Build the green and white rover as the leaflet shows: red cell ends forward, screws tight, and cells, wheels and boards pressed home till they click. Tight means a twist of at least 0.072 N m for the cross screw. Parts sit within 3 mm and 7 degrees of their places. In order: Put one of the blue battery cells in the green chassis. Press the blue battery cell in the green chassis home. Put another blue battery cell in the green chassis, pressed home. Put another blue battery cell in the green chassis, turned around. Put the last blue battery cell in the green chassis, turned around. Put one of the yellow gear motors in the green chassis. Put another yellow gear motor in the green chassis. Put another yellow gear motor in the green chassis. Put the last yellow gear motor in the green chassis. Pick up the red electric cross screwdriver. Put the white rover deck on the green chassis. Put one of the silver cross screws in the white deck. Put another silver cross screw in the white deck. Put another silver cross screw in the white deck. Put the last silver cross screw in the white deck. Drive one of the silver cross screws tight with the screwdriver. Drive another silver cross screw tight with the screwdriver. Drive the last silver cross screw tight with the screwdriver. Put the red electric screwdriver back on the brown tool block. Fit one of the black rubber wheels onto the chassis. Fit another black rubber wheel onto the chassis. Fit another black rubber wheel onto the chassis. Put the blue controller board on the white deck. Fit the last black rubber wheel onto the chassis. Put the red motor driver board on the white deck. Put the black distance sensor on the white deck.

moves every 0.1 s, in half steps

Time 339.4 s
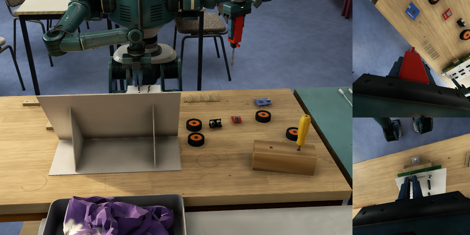C533 R460696611500600500600500505008e386649609 L557650631500600500420500440042e596622689

hold
hold
hold
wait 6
R500492500
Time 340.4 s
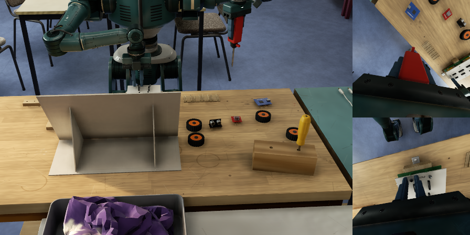C533 R460696612500600500600500505017e386649609 L557650631500600500420500440042e596622689

R498482500500498500500
R492472499500494500500
R482468497500488500500
R465470494500476500500
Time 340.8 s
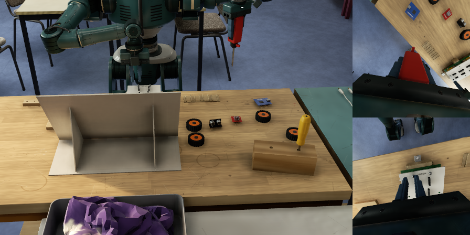C533 R458690611500600499599500511017e384646609 L558650631500600500420500440042e596622689

R449474489500466500500
R441478488502462500500
R439478487502462500500
R443480488500462500500
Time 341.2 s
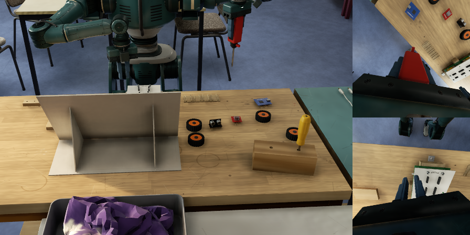C533 R446685608500600500593500537017e373642612 L557650631500600500420500440042e596622689

R449484491500462500500
R463488493502460500500
R473494493502460502500
R481498493499462504500
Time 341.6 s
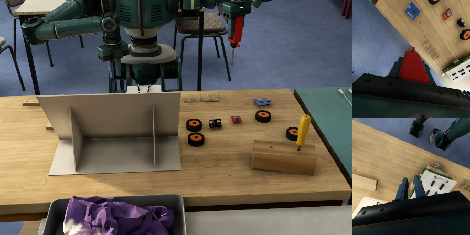C533 R438683607499600501578500562017e365640616 L558650631500600500420500439042e596622689

R481498495499462504500
R481498495502462502500
R479498494502462502500
R479498494500462502500
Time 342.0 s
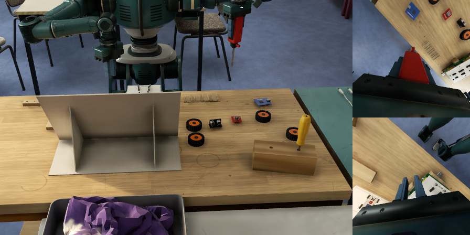C533 R434683606497600500558501581017e363639617 L557650631500600500420500440042e596622689

R480498497500462502500
R480498497502462502500
R481498495502462502500
R481498493500462502500
